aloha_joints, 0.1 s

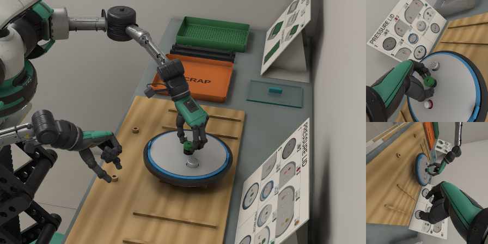R joints 100 98 -84 127 105 -46 -66, 459 -300 217, 63 -13 -76, 20 98 1, 24, tips 15 20 124, 15 74 126, 6 43 74, -10 40 66, -21 40 59. L joints 96 27 -91 82 74 -55 26, 605 7 116, 0 1 -100, -83 56 1, 33, tips 15 -23 124, 24 -71 125, 6 -70 125, -10 -42 57, -22 -41 52. Torso joints 255. Base. Camera 781 -1453 1149, -11 83 -55, 98 17 6
[1.669, 0.476, -1.588, 1.436, 1.293, -0.957, 0.455, 0.34, 0.015, -0.023, 0.124, 0.024, -0.071, 0.125, 0.006, -0.070, 0.125, -0.010, -0.042, 0.057, -0.022, -0.041, 0.052, 1.749, 1.714, -1.465, 2.224, 1.826, -0.805, -1.144, 0.25, 0.015, 0.020, 0.124, 0.015, 0.074, 0.126, 0.006, 0.043, 0.074, -0.010, 0.040, 0.066, -0.021, 0.040, 0.059, 0.255, 0.000, 0.000, 0.000]

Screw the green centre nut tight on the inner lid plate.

[1.703, 0.413, -1.635, 1.484, 1.056, -1.145, 1.028, 0.35, 0.015, -0.022, 0.124, 0.024, -0.072, 0.125, 0.006, -0.071, 0.125, -0.010, -0.041, 0.061, -0.021, -0.040, 0.055, 1.748, 1.714, -1.465, 2.224, 1.826, -0.805, -1.144, 0.25, 0.015, 0.019, 0.124, 0.015, 0.074, 0.126, 0.007, 0.044, 0.074, -0.010, 0.040, 0.065, -0.021, 0.039, 0.059, 0.255, 0.000, 0.000, 0.000]
